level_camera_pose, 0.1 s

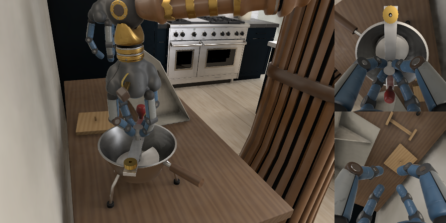R -184 231 851, 0 100 0, -99 0 -14, 50, tips 0 -35 179, 34 0 179, 0 35 179, -34 0 179. L -59 329 529, 7 100 3, -73 7 -68, 19, tips 0 18 178, 21 -2 179, 1 -20 180, -18 2 178. Camera 508, 3 47 88, 100 -6 0
R454558463500600500401500486050t500500500i500500500m500500500r500500500 L485582382507600503427507432019t500500500i500500500m500500500r500500500

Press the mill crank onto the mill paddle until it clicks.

Rt500499500m500499500 L485582382507600502427507432004t500479487i467502479m499535477r529498480
